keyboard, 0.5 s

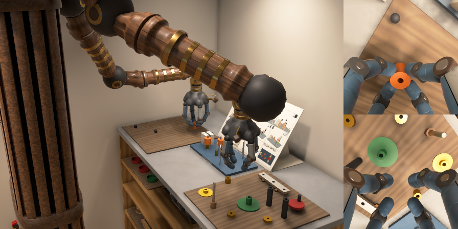R 241 665 1221, 0 100 0, -45 0 89, 40, tips 0 -30 179, 30 0 179, 0 30 179, -30 0 179. L 121 760 1834, 1 100 0, 28 0 -96, 25, tips 0 22 178, 23 0 177, 0 -23 178, -22 0 178. Base. Camera 826, 0 36 93, 100 1 0

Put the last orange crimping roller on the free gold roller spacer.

R> x1 L> d26 r43 s90 x15 thumb 0 1 1 index 2 0 1 middle 0 -3 2 ring -3 0 2
